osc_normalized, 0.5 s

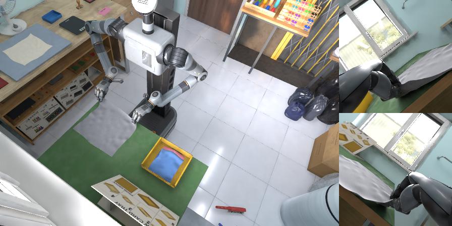R 386 -172 48, 62 10 -78, 77 11 63, 0, tips 16 35 123, 24 47 124, 6 45 124, -14 43 58. L 384 125 48, 62 -9 -78, -77 10 -63, 0, tips 17 -35 123, 24 -49 124, 6 -48 123, -13 -41 63. Base. Camera 893 627 1274, -48 -24 -84, -55 83 8

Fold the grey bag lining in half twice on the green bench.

[0.254, 0.002, 0.218, 0.035, 0.301, -0.002, 1.00, -0.001, 0.009, 0.001, 0.000, -0.009, -0.001, 0.000, 0.000, 0.000, 0.000, 0.000, 0.000, 0.253, 0.016, 0.227, -0.046, 0.286, -0.002, 1.00, 0.004, -0.046, -0.018, -0.006, 0.024, -0.014, 0.000, 0.031, -0.010, 0.000, 0.000, -0.019, 0.000, 0.000, 0.000]
